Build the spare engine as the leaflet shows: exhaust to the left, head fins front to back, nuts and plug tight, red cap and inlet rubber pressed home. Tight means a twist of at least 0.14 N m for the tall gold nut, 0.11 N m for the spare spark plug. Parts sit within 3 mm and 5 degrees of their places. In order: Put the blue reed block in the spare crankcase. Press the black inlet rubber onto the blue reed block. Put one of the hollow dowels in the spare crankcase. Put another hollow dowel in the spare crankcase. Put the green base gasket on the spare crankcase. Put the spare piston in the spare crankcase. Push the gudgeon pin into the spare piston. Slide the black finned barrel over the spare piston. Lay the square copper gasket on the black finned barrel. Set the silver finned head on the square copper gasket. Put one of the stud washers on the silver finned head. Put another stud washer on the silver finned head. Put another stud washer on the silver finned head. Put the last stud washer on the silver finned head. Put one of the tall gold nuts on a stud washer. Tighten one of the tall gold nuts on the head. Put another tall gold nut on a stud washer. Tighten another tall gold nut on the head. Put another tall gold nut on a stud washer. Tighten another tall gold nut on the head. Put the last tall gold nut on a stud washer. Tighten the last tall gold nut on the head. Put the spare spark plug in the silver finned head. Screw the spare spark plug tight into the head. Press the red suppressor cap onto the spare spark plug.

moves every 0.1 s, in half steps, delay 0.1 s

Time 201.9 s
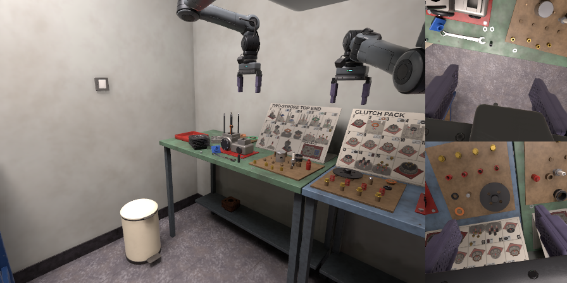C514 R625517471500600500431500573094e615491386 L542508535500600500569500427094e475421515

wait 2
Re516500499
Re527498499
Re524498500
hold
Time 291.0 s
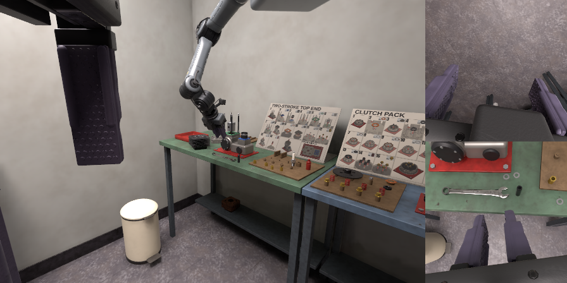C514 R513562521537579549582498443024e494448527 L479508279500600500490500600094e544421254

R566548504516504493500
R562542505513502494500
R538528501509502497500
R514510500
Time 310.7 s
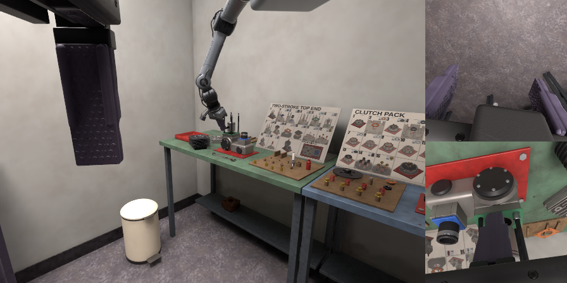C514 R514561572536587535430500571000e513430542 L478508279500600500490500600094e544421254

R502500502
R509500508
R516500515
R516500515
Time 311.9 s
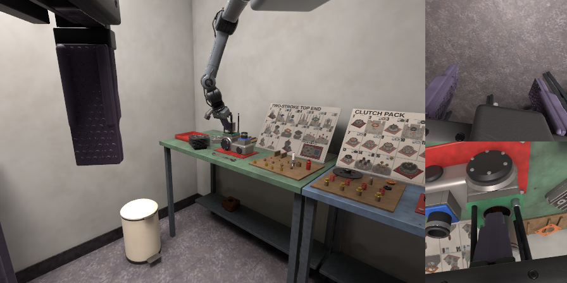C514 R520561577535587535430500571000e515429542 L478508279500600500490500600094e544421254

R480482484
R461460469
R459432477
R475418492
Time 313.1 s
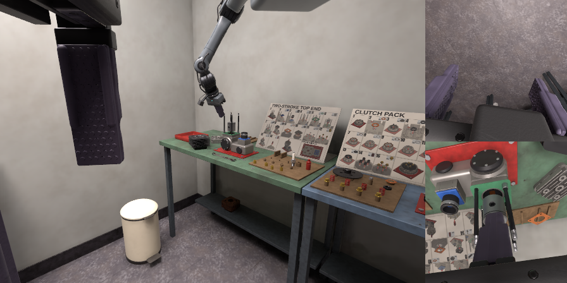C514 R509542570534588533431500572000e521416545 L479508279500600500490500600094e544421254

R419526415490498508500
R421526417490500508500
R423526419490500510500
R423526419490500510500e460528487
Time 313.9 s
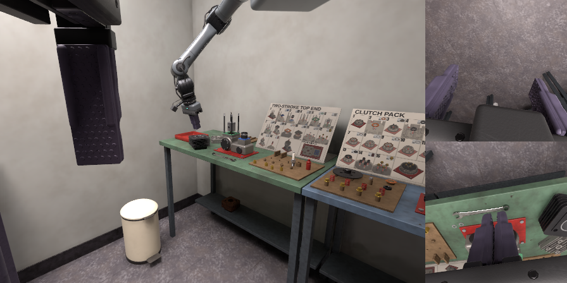C514 R474554532520596519430500572006e503430539 L478508279500600500490500600094e544421254

R422524421490500510500
R421524419488500510500
R423524417490500510500
R428522424490500510500
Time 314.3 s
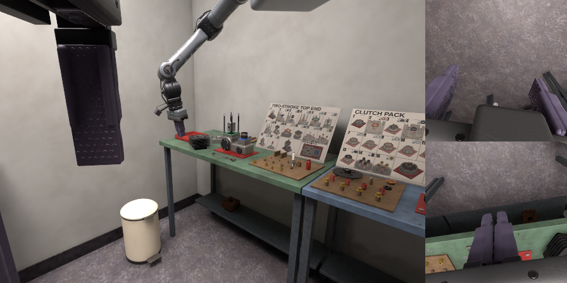C514 R457559514512599512430500572006e493438532 L478508279500600500490500600094e544421254

R455514454
hold
hold
R502500500
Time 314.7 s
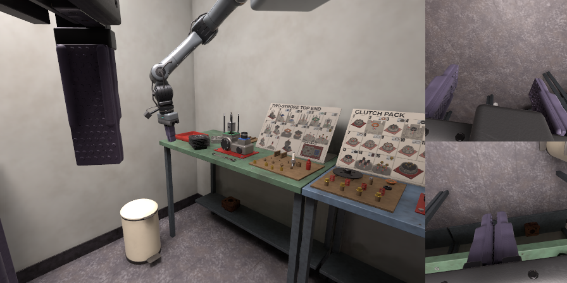C514 R451561508510599509430500572006e490440529 L478508279500600500490500600094e544421254

hold
R500500500
B500497497
B501488490
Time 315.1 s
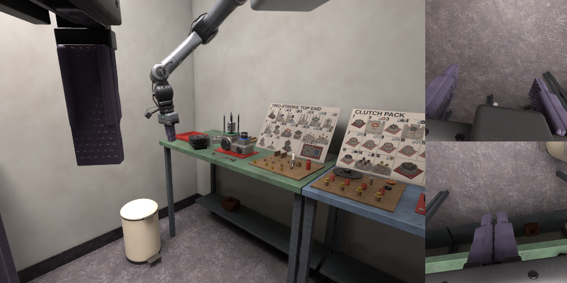C514 R451561509510599509430500572006e491440529 L478508279500600500491500600094e543421254

B503477481
B504465471
B505455463
B506447456
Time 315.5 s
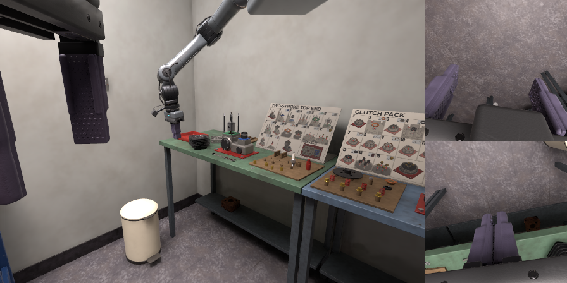C514 R458561531511599508437500577006e499440548 L465508300500600500499500600094e528421270

B506441451
B506438449
B506437448
B505439449
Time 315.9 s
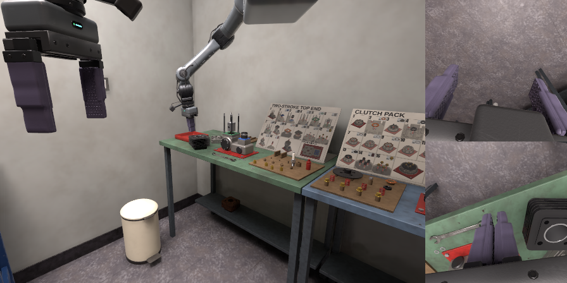C514 R475561571512599507450500586006e518440581 L446508341500600500515500599094e503421302

B505444453
B505451459
B504460466
B503470474
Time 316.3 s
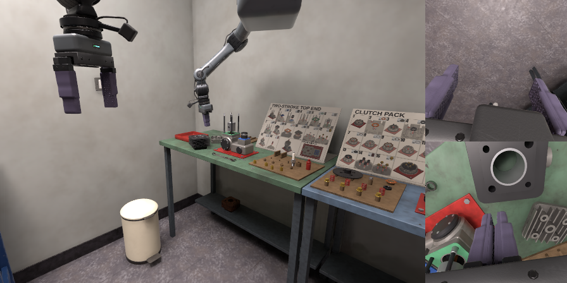C514 R494560602512599505461500592006e538440606 L435509378500600500527500596094e487421331

B502481484
B501492494
hold
hold
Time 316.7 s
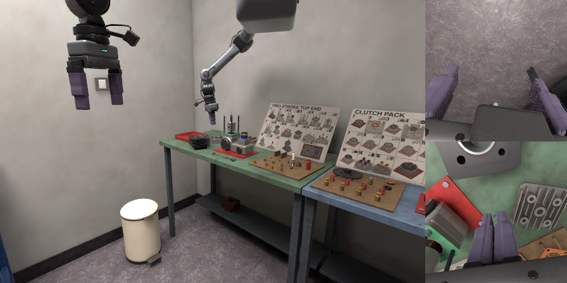C514 R499561607512599504464500593006e543440611 L434508386500600500530500595094e484421337

hold
hold
hold
hold
R454510482497500508500
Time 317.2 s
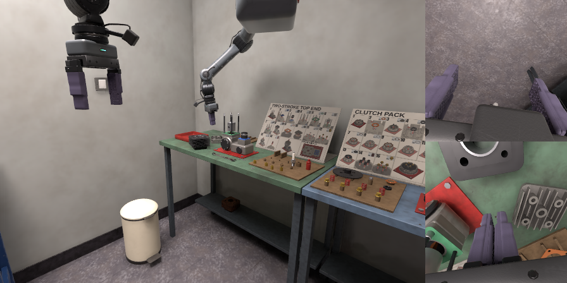C514 R499561607512599504464500593006e543440611 L434508385500600500530500595094e484421337

R407520463496502513500
R390522456495502515500
R403518463495502515500
R443510480496500510500
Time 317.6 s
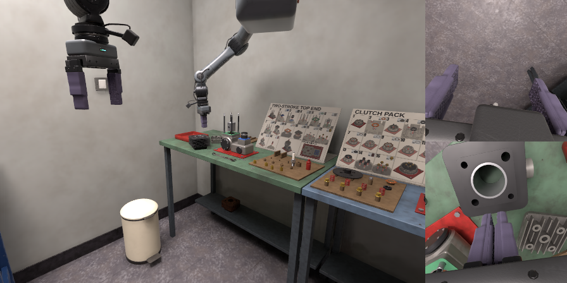C514 R480565600503600501465500594006e532447606 L433508385500600500530500595094e484421337

R477504492
hold
hold
hold
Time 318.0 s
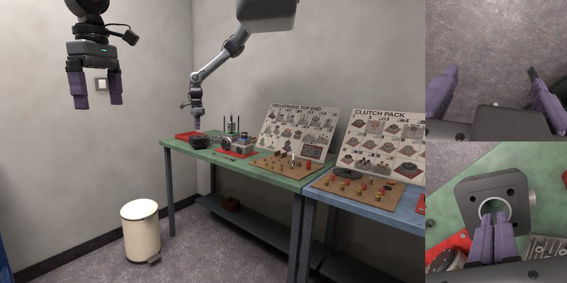C514 R475566598500600500465500594006e530448605 L434508386500600500530500595094e484421337

hold
hold
R500500498
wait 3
R508540501
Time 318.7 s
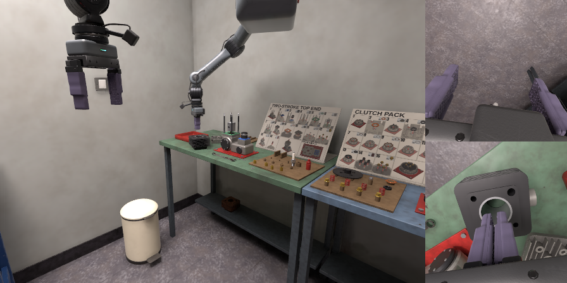C514 R475566598500600500465500594006e531448605 L434508386500600500530500595094e484421337

R514572500
R513560496
R504528501502500502500
R499516504
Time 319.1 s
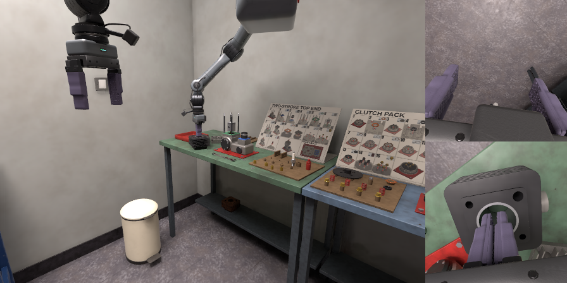C514 R477577598500600500465500594006e528454600 L433508386500600500530500595094e484421337

R502514502500500500540
R500508498500500500540
R498502500500500500540
R500500500500500500540
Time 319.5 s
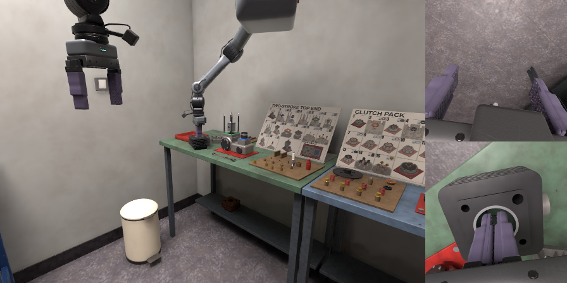C514 R477579598500600500465500594012e528455599 L434508386500600500530500595094e484421337

R500500500500500500539
hold
hold
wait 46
R500480500
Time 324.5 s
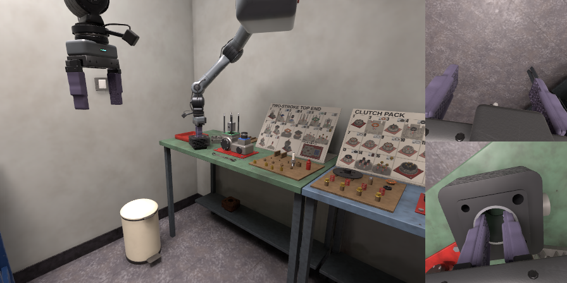C514 R477579598500600500465500594020e528455599 L434508386500600500530500595094e484421337

R502458500
R506424501502498502500
R514402500502496502500
R525396496500494500500
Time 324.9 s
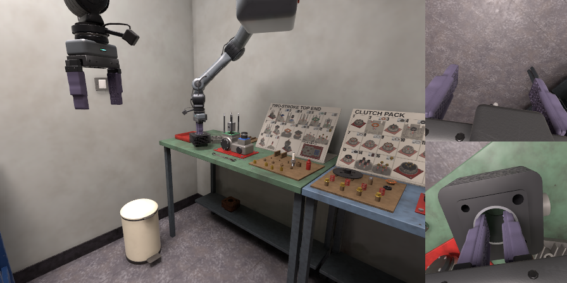C514 R479569597500600501464499593020e535447606 L434508385500600500530500595094e484421337

R528398493500492500500
R526398492500492502500
R524396492500494502500
R526398492498494500500
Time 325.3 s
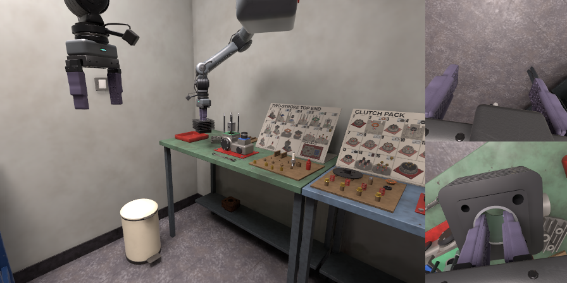C514 R486548595500600501459499591020e546435613 L434508385500600500530500595094e484421337

R526398492498492500500
R530400493500492500500
R538408490500490500500
R558432482500486500500
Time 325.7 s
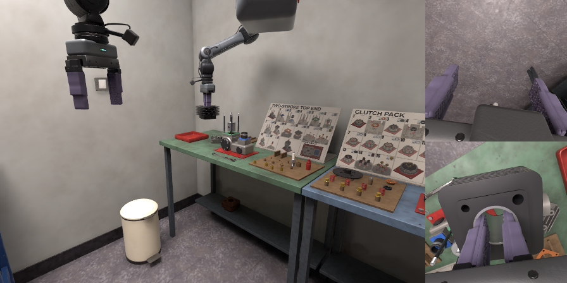C514 R493527593500600500453500588020e556425616 L434508385500600500530500595094e484421337

R577456475500482500500
R592476472500478500500
R594486472500478500500
R595488470500478500500
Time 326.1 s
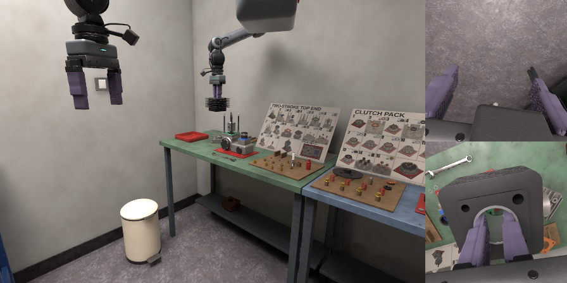C514 R511520587500600500441499581020e572416615 L434508385500600500530500595094e484421337

R586488472500480500500
R553496485500488498500
R515504497
R496502501
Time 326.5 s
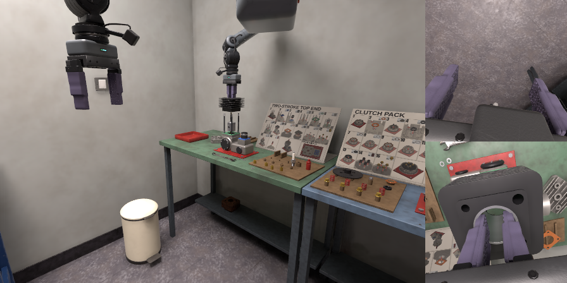C514 R526520582500600501432499573020e579411613 L434508385500600500530500595094e484421337

hold
R501492504500500500500
hold
hold
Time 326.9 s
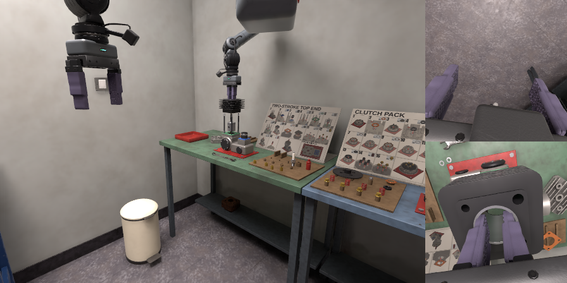C514 R525522582500600500431499573020e579411613 L434508385500600500530500595094e484421337

R500490502
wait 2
R500494502498500500500
R497498504
R499498504
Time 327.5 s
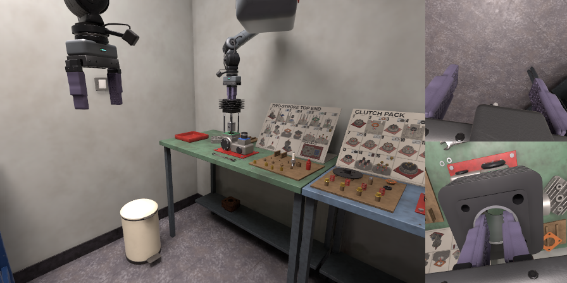C514 R525522582500600499432500573020e579411614 L434508385500600500530500595094e484421337

R500498502
R500498500
R500496500
R500494502
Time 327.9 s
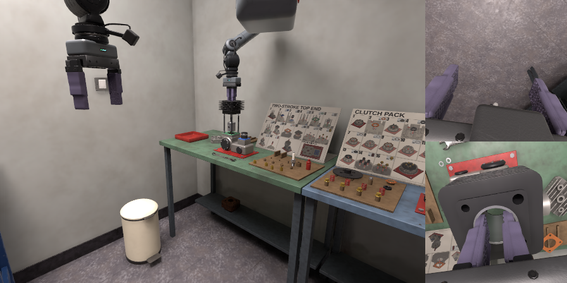C514 R525524582500600500432500573020e578412614 L434508385500600500530500595094e484421337

hold
hold
hold
R500514502
R500538502
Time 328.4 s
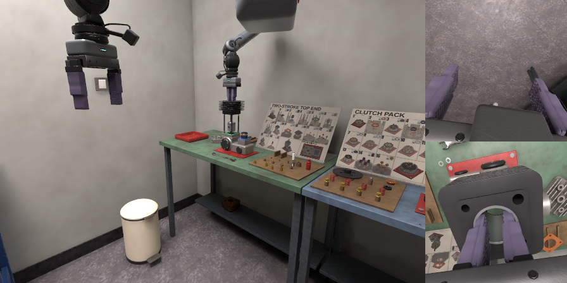C514 R525524582500600500431500573020e577413614 L434508385500600500530500595094e484421337

R500548500
R500544500
R500542500
R498542502
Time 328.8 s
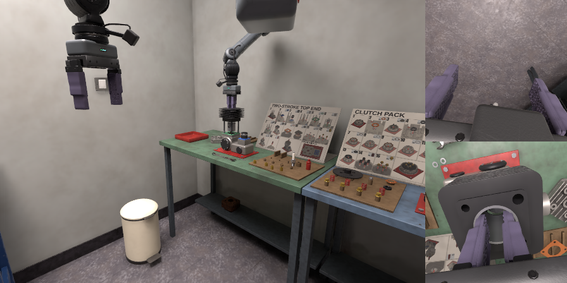C514 R525537582500600500432500573020e572419615 L434508385500600500530500595094e484421337

R500544502
R500540502
R500528500
R500518502e486506502
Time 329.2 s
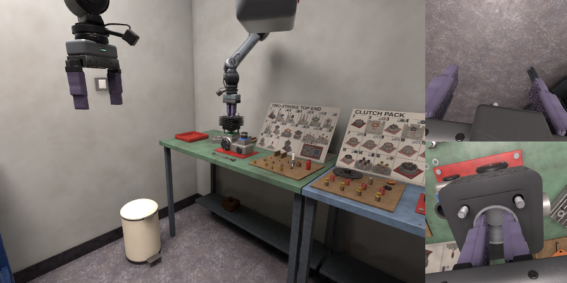C514 R525548582500600500431500573020e568426615 L434508385500600500530500595094e484421337

R500514502e486504502
R500510502e490508498
R500502500e498502500
hold
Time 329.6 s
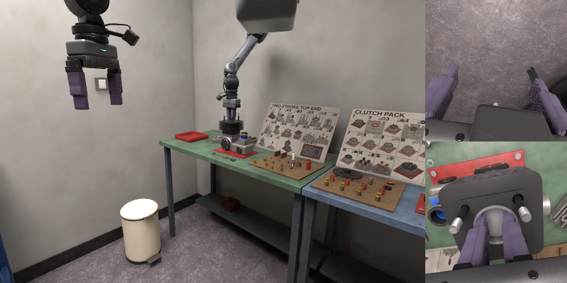C514 R525552582500600500431500573020e566427615 L434508386500600500530500595094e484421337

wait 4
R500500502500500500489
hold
hold
hold
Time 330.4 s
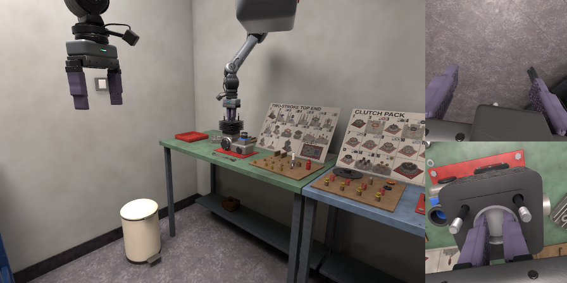C514 R525552582500600500431500573020e566427615 L434508386500600500530500595094e484421337

hold
hold
R500498498
R500486498
R500466500500500500540
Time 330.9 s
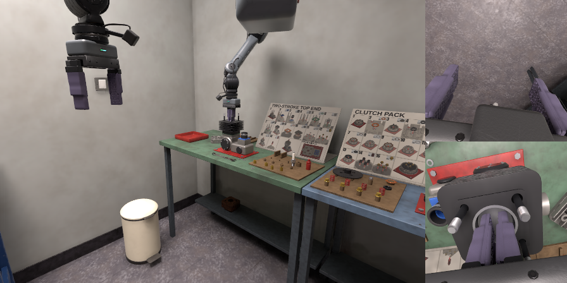C514 R525552582500600500431500573008e566426615 L434508386500600500530500595094e484421337

R498438510500506498540
R494412521502514498540
R485416550506532501540
R478442581508556501540
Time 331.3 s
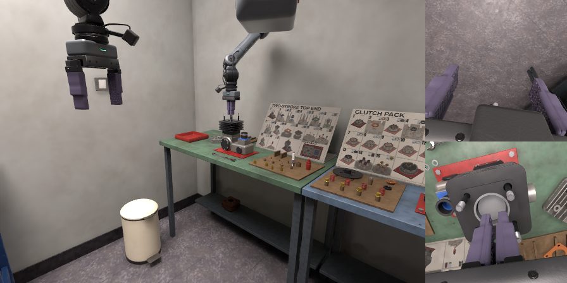C514 R524537586500600501438499578011e574417615 L434508386500600500530500595094e484421337

R476470601510572502540
R483494611511580504540
R493516610511582508538
R502536606513580508500
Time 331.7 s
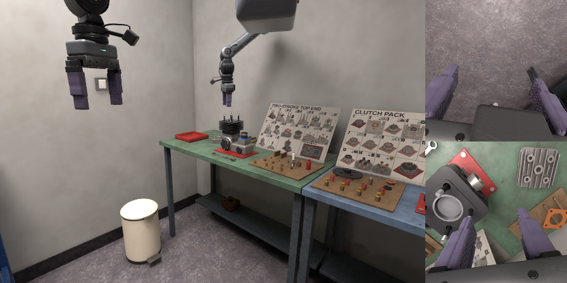C514 R520532609500600509489491599069e575415614 L434508386500600500530500595094e484421337

R511554599512578510500
R521564591512576512500
R532568587512572512500
R538568582512570514500
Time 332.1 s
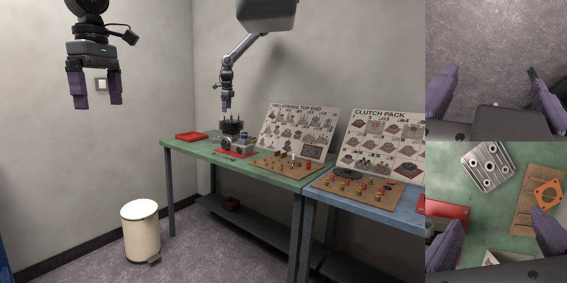C514 R523544631500598518548485586085e571420615 L434508386500600500530500595094e484421337

R549568578511572516500
R556566575513570519500
R561564570513568519500
R568562565511566518500
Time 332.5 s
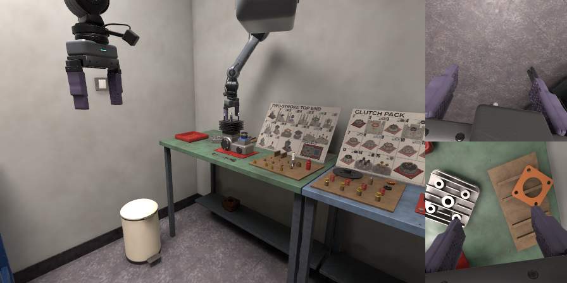C514 R534559648500597526588487546085e568428614 L434508386500600500530500595094e484421337

R572560561511562520500
R575558556511560520500
R559542537507544516500
R526520515505518507500
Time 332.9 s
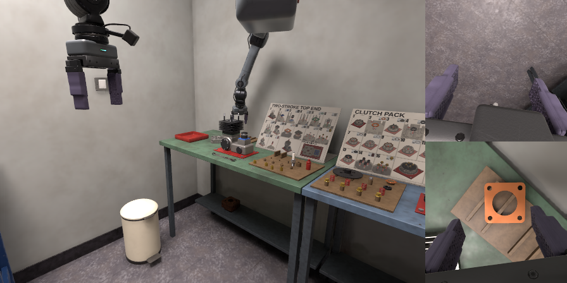C514 R550572661500594533600500501085e567438612 L434508386500600500530500595094e484421337

R507506505e490504500
R502502500500500500500e494500501
hold
hold
